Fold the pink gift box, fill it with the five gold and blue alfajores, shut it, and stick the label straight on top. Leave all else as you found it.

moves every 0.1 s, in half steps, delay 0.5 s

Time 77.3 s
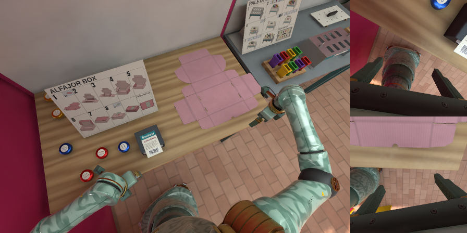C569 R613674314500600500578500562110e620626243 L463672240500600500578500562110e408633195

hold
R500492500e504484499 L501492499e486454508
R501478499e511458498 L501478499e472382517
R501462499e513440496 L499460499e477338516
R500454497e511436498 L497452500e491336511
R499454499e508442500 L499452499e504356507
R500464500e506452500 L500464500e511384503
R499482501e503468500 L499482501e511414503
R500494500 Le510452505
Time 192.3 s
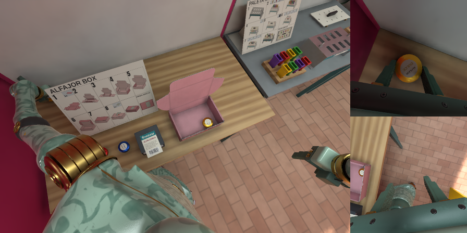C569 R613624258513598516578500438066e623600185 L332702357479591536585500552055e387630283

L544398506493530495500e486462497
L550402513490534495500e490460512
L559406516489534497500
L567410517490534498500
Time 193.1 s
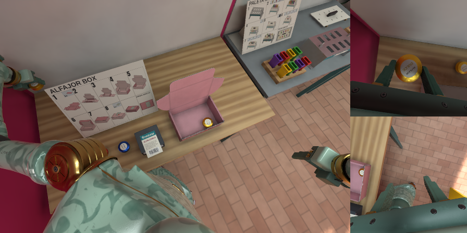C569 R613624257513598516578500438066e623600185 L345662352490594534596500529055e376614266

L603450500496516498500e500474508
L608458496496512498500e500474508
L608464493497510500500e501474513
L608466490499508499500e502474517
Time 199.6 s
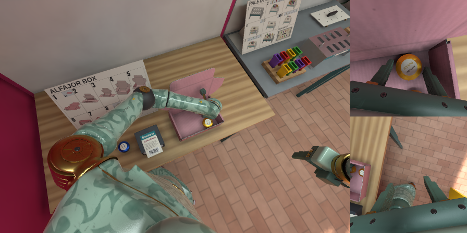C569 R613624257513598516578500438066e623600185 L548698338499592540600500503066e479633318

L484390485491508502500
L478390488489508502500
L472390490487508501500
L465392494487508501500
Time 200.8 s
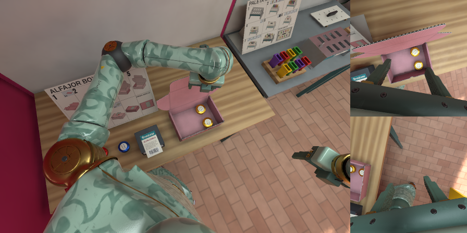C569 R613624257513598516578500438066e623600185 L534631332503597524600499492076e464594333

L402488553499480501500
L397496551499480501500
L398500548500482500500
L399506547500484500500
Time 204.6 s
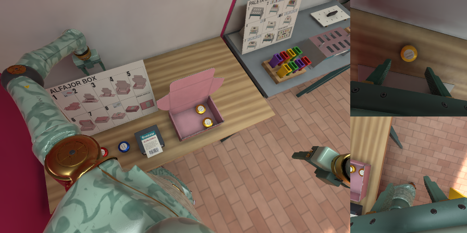C569 R613624257513598516578500438066e623600185 L404678380500600500591500541076e398598313

L501570499
L499548499
L499524499
L500508500
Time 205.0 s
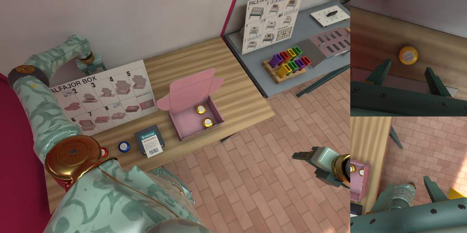C569 R613624257513598516578500438066e623600185 L406688380500600500591500541076e401602315

hold
hold
L500498500500500500496
hold
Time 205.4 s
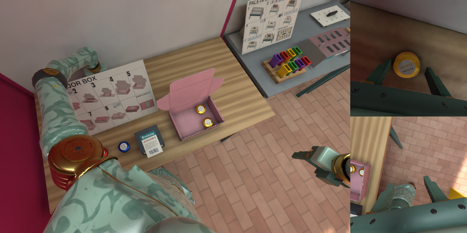C569 R613624257513598516578500438066e623600185 L406703380501600499591500541076e408610319

L500500500500500500496
hold
L500498497500500500496
L500498497
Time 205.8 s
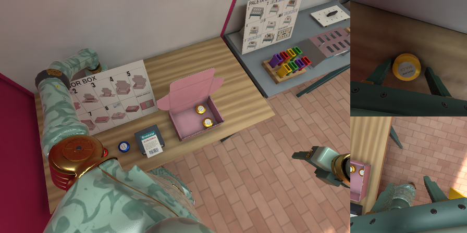C569 R613624257513598516578500438066e623600185 L406704380500600500591500541074e409611319

L500498500500500500496
hold
L500500500500500500496
hold
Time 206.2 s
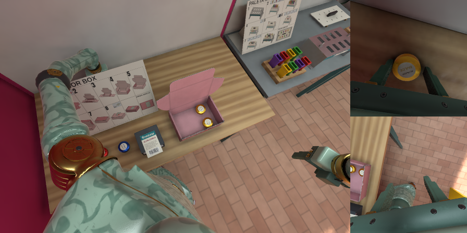C569 R613624257513598516578500438066e623600185 L406704381500600500591500541064e409611319

L499500499500500500496
hold
L499500499500500500496
hold
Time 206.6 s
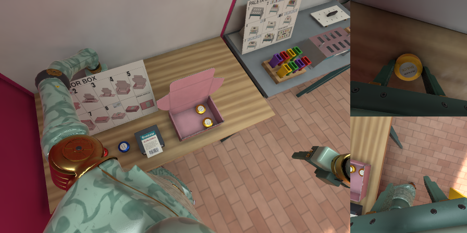C569 R613624257513598516578500438066e623600185 L406704380500600500591500541058e409611319

L500500500500500500506
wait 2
L500472500
L501442501
L503418500
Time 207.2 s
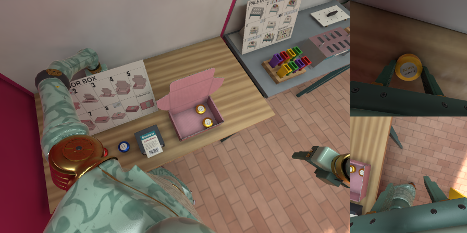C569 R613624257513598516578500438066e623600185 L406704380500600500591500541055e409611319

L507408499
L515400502
L525398507499502499500
L535398511500504500500
L543400514500506500500
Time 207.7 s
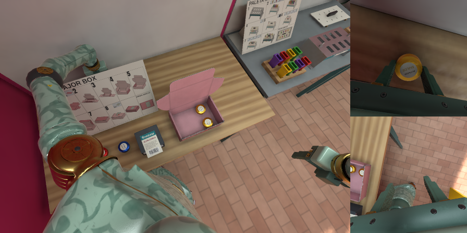C569 R613624257513598516578500438066e623600185 L406696381500600500591500541055e406607318

L552402512499506501500
L558406507499508501500
L564410501500510500500
L570414496501512499500
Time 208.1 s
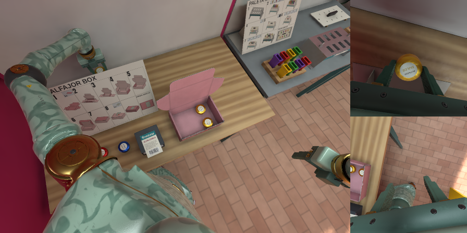C569 R613624257513598516578500438066e623600185 L410675382501600500592499540055e399599314

L577422489503514500500
L583432483503516500500e516484515
L584436476504520502500
L588438468504522502500
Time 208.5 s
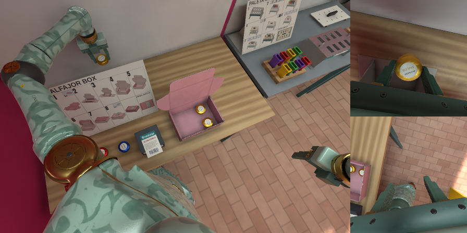C569 R613624257513598516578500438066e623600185 L422654384500600501594500535055e400596314

L585444462504522502500
L587446458503522500500
L585456454503522500500
L588462448506522500500
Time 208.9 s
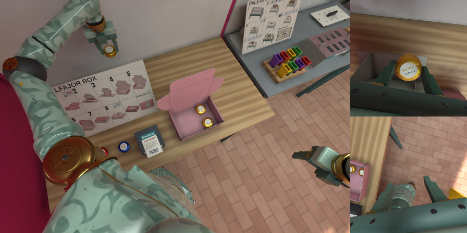C569 R613624257513598516578500438066e623600185 L438638381500600503597499525055e402593317

L591468446506522500500
Re501500499 L594472443504520499500e536480521
L593480444501520499500
L590488444501518499500
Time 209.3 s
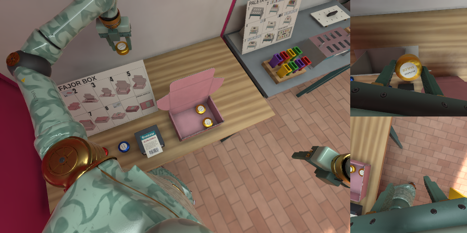C569 R613624257513598516578500438066e623600185 L456626373499600508600500509055e406591320

L590498441501516499500
L590506441501514499500
L589510443501512499500
L590512444501512499500
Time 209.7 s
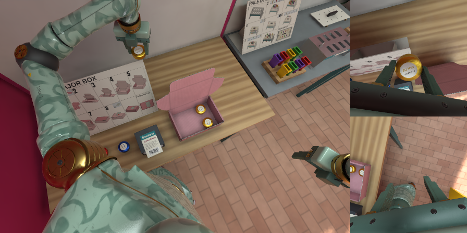C569 R613624257513598516578500438066e623600185 L476620362501599512600500493055e413588324

L581512449501510499500
L568512456499508499500
L541508473499504499500
L513502491
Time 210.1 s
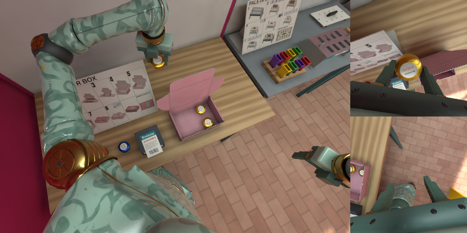C569 R613624257513598516578500438066e623600185 L495620350502599513598500482055e424585328

hold
hold
hold
hold
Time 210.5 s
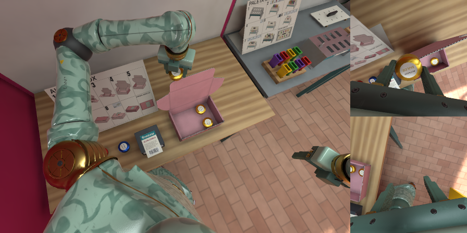C569 R613624257513598516578500438066e623600185 L511623340503599513597500475055e438583332

hold
L497498500
hold
hold
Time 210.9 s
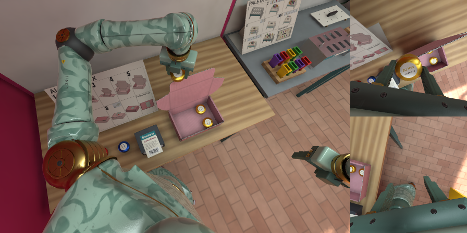C569 R613624257513598516578500438066e623600185 L512623339504599514597500476055e439583332

hold
B500499502
B501495508
B503490517
B506485526
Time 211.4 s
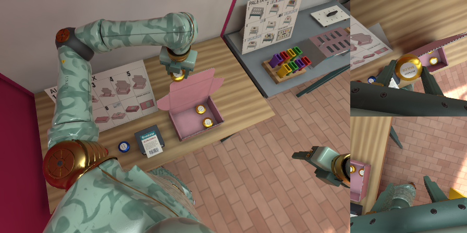C569 R613624257513598516578500438066e623600185 L512623339504599514597500476055e439583332

B508479535
B509474544
B510469553
B512465559
B514462566
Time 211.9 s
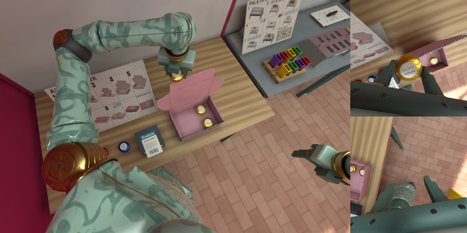C569 R613624260513598516580500440066e626600187 L510623339503599514598500478055e438583330

B516459571
B517456576
B518454579
B518452581
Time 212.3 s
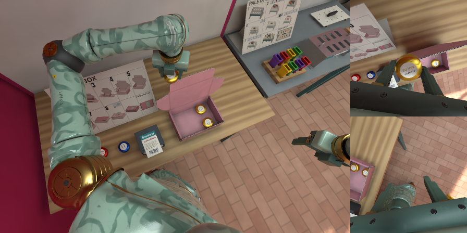C569 R617624271510598518587500450066e638600201 L504623337502599514600500491055e434583319

B518452582
B519452582
B519452582
B518453580
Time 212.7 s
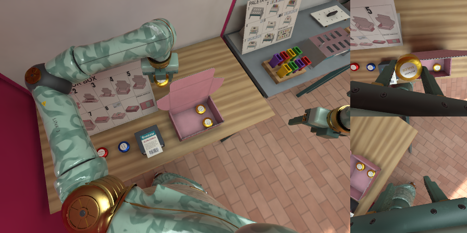C569 R619624291506598519595500469066e654600227 L495623332499599514599500511055e429583300

B517456576
B516457573
B514461568
B513464561
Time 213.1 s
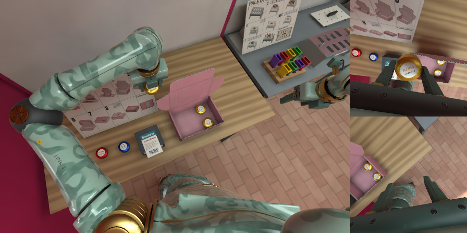C569 R616624314501598520600500493066e666600261 L486623324495599513594500535055e430583277

B512468554
B510472547
B508477538
B506482530
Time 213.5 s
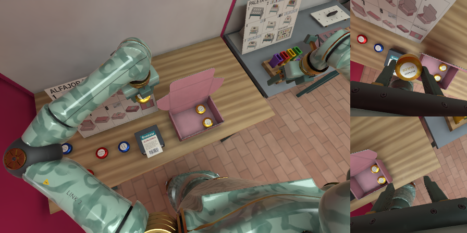C569 R608624335497598520599500517066e669600294 L479623314492599512583500556055e436583256

B504488521
B502493512
hold
hold
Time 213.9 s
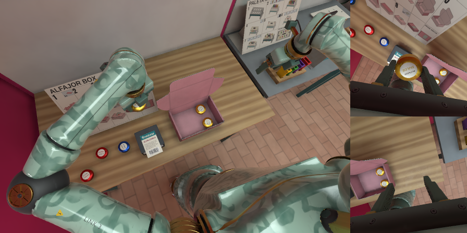C569 R599624349493598519594500533066e666600319 L476623307490599510572500569055e443583242

hold
hold
L520516504500506500500
L542534507500512500500
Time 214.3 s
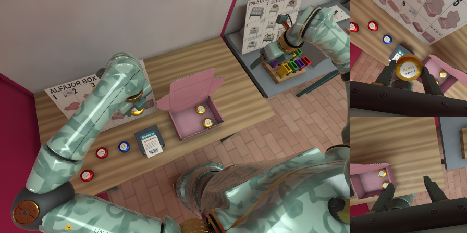C569 R595624354492598519592500539066e664600328 L475623304490599510568500574055e446583236

L560546509500518500500
L569552510501520499500
L577558510501522499500
L582562512501524499500
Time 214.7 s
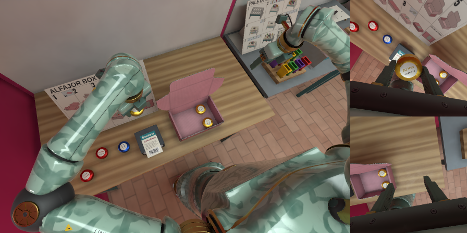C569 R595624354492598519592500539066e664600328 L475623303490599510568500574055e446583236

L584566512500524500500
L584568512500524500500e532552552
L585566509501524499500
L586562508501524499500
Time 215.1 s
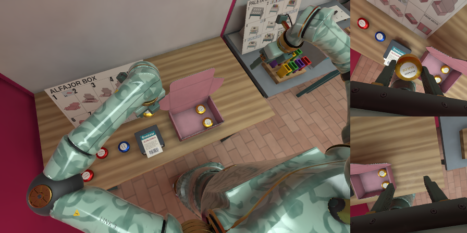C569 R595624354492598519592500539066e664600328 L486632306491599511576500565055e448588242

L586558508501522499500
L584560512500518500500
L569570507500512500500
L551580505501508499500e538566517
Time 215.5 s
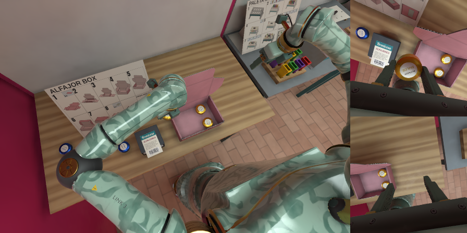C569 R595624354492598519592500539066e664600328 L504647308493599512586500551055e454596254

L530582500e527572500
L514574498501502499500e517558492
L504544499
L501516499
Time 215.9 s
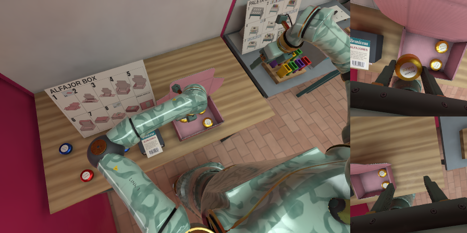C569 R595624354492598519592500539066e664600328 L522660310495599513593500537055e464606264

hold
hold
L496528493
L493560487
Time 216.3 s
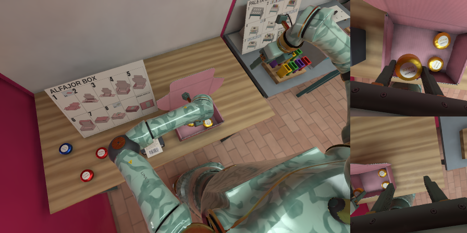C569 R595624354492598519592500539066e664600328 L530677311496599513594499533055e471619266

L495572486
L496566487
L498560489
L499552493
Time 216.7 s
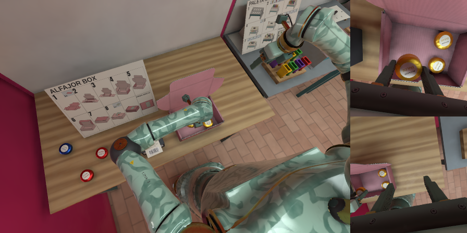C569 R595624354492598519592500539066e664600328 L530679311496599513595499533055e471621266

L499540496
L500526497
L501512499
L501504499500500500514
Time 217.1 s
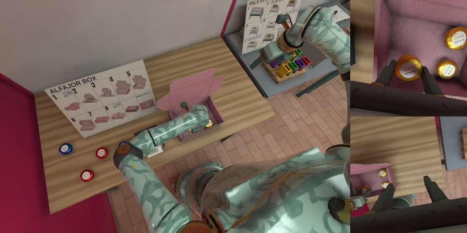C569 R595624354492598519592500539066e664600328 L529693308496599513594499533055e472629262

L500500500501500501511
L500500500
L501498499500500500500
hold
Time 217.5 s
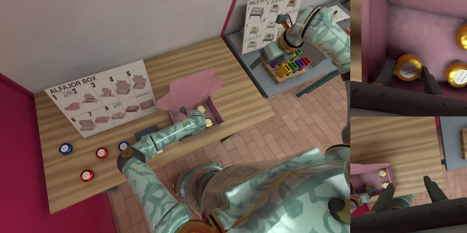C569 R595624354492598519592500539066e664600328 L529702307496599513594499533055e473634259

L500498500
hold
hold
L500458506
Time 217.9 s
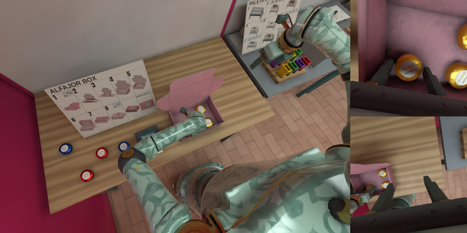C569 R595624354492598519592500539066e664600328 L529703307496599513594500533066e473634259

L498418510
L491398508500498500500
L479398503501496501510
L452414495501494501500
L426436484504492502500
L403464478506488503500
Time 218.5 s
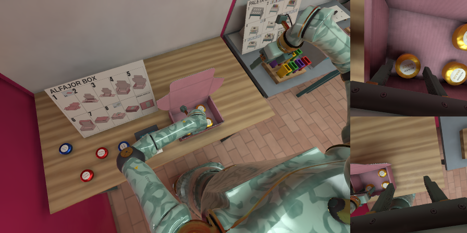C569 R595624354492598519592500539066e664600328 L529697308496599514595499533066e473633260

L394486473506486503500
L391496470506486503500
L394498470507488505500
L394498470507486505500
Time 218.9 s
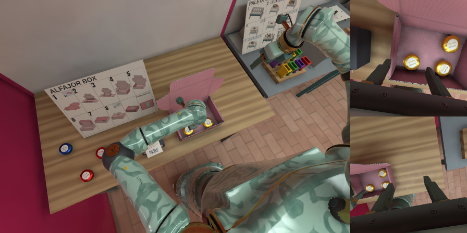C569 R595624354492598519592500539066e664600328 L522678308495599515593499536076e466620261

L394500470507486505500
L394498473508484506500
L392498472508484506500
L392498472508482506500
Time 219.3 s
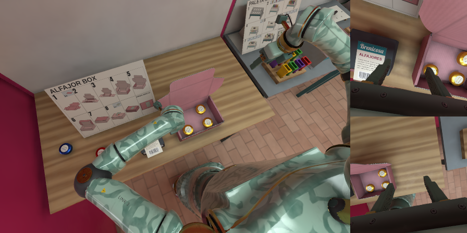C569 R595624354492598519592500539066e664600328 L499674303491598520589499545076e453615245

L391498470507480507500
L389498469508476509500
L389496469508474509500
L389498469508474509500
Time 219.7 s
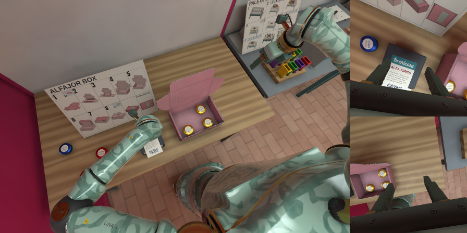C569 R595624354492598519592500539066e664600328 L476674297486596524584499554076e445612226

L392498469509474510500
L394496467509474510500
L392490466508476512500
L392488463508480512500
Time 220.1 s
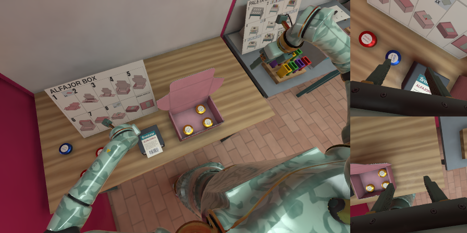C569 R595624354492598519592500539066e664600328 L453674290477594527574500567076e442608210

L394486465508484512500
L394488465507488510500
L394498467505490512500
L402518479507492510500
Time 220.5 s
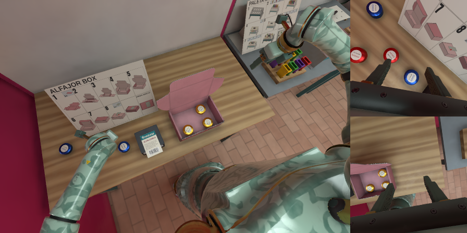C569 R595624354492598519592500539066e664600328 L429673284465590527560499580076e443604200

L411538492505494509500
L429554503
L450556508501500504500
L474536507
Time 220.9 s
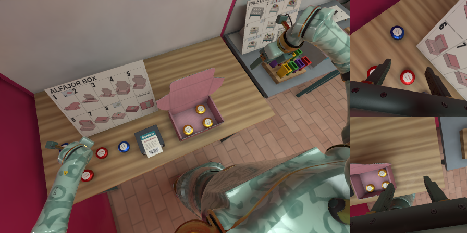C569 R595624354492598519592500539066e664600328 L406671276456586527551499586076e443601194

hold
hold
L503500500
hold
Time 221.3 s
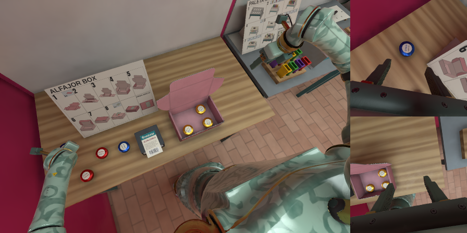C569 R595624354492598519592500539066e664600328 L388680275451583527548499588076e443605198

hold
hold
L503500500
hold
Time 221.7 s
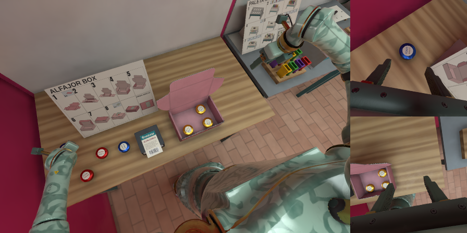C569 R595624354492598519592500539066e664600328 L386683275450582528548500588076e443608201

hold
hold
L474534513e500518538
L449568525
L445576529500500500500
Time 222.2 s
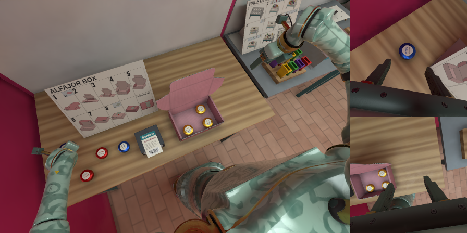C569 R595624354492598519592500539066e664600328 L386683275450582528548500588076e443608201

L454568521
L465552516
L477536510
L488520505
hold
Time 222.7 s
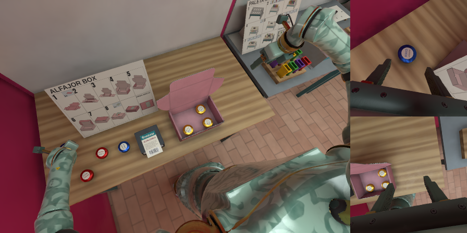C569 R595624353492598519592500539066e664600328 L381690278450582528548499588076e443612209

L499500499
hold
hold
L500500500500500500496
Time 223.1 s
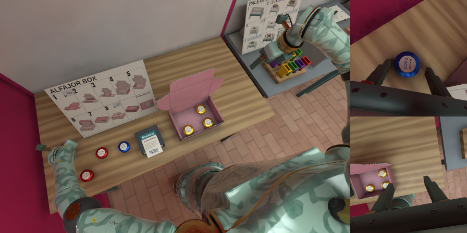C569 R595624354492598519592500539066e664600328 L373702282450582528548499588076e448623224

hold
L500498500500500500496
hold
L500498500500500500496
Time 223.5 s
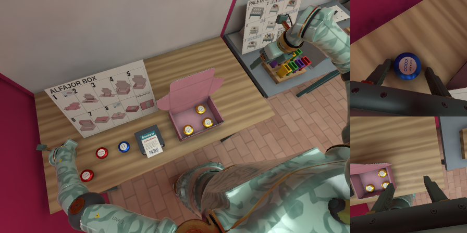C569 R595624354492598519592500539066e664600328 L372703282450582528548500588076e449624226

hold
L501500499500500500496
hold
L501498499500500500496
